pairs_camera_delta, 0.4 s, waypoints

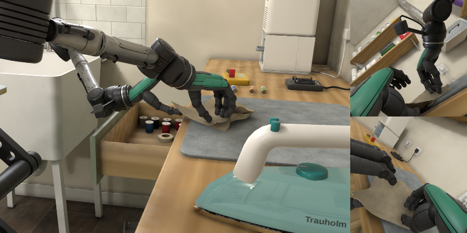R 90 -6 905, 27 83 48, 79 -48 38, 16, tips 16 32 124, 21 62 126, 4 63 125, -12 63 122, -27 65 109. L 20 -45 958, 92 40 -3, -36 87 33, 57, tips 15 -11 124, 21 -83 126, 4 -83 125, -12 -84 122, -27 -86 109. Camera 471, 3 -95 -31

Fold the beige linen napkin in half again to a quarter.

R: position x=+6 y=+5 z=-6 grip=+2 thumb thumb_x=-1 thumb_y=-2 thumb_z=+0 index index_x=+0 index_y=+1 index_z=+0 middle middle_x=+0 middle_y=+0 middle_z=+0 ring ring_x=+0 ring_y=+0 ring_z=+0 little little_x=+0 little_y=+0 little_z=+0 | L: position x=+0 y=+0 z=+0 thumb thumb_x=+0 thumb_y=+0 thumb_z=+0 index index_x=+0 index_y=+0 index_z=+0 middle middle_x=+0 middle_y=-1 middle_z=+0
